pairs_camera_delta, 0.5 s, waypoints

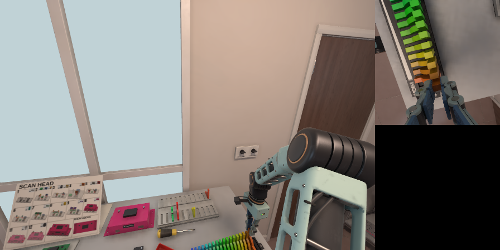R 306 505 607, 0 96 27, -18 -27 95, 13. Base. Camera 756, 0 -96 -28

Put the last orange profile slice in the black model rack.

position x=+1 y=+2 z=+1 grip=-5
